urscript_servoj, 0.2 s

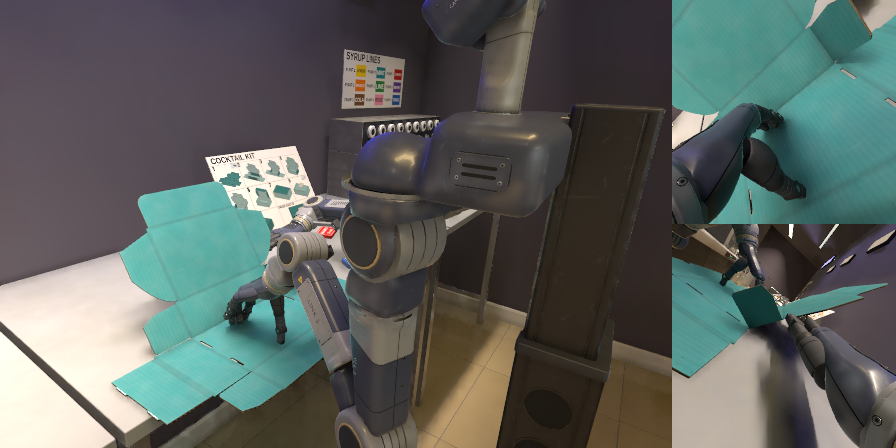R joints 24 61 -42 26 104 -96 -102, 578 -144 895, -3 54 -84, -5 84 54, 27, tips 52 106 74, 28 142 97, 4 153 102, -17 145 97, -40 122 85. L joints -17 3 -6 125 -12 -90 15, 404 101 896, 3 0 -100, -100 6 -3, 96, tips 13 9 123, 21 -106 124, 5 -103 126, -13 -107 122, -28 -104 102. Torso joints 581. Base. Camera -129 650 1368, 52 -79 -31, -83 -56 4
servoj([0.4163, 1.0566, -0.7312, 0.4498, 1.8214, -1.6782, -1.7827]) # right
rq_move(183) # right
set_thumb([0.052, 0.106, 0.074]) # right
set_index([0.028, 0.142, 0.097]) # right
set_middle([0.004, 0.153, 0.102]) # right
set_ring([-0.017, 0.145, 0.097]) # right
set_little([-0.040, 0.122, 0.085]) # right
servoj([-0.2890, 0.0503, -0.1082, 2.1767, -0.2010, -1.5756, 0.2666]) # left
rq_move(0) # left
set_thumb([0.013, 0.009, 0.123]) # left
set_index([0.021, -0.106, 0.124]) # left
set_middle([0.005, -0.103, 0.126]) # left
set_ring([-0.013, -0.107, 0.122]) # left
set_little([-0.028, -0.104, 0.102]) # left
set_torso([0.581])
set_base([0.000, 0.000, 0.0000])

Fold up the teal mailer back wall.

servoj([0.4156, 1.0683, -0.7294, 0.4259, 1.8185, -1.6905, -1.7972]) # right
rq_move(179) # right
set_thumb([0.055, 0.104, 0.074]) # right
set_index([0.028, 0.143, 0.097]) # right
servoj([-0.2857, 0.0283, -0.1045, 2.1595, -0.2019, -1.5598, 0.2755]) # left
rq_move(4) # left
set_thumb([0.017, 0.007, 0.124]) # left
set_middle([0.002, -0.099, 0.127]) # left
set_torso([0.580])
set_base([0.000, 0.000, 0.0003])
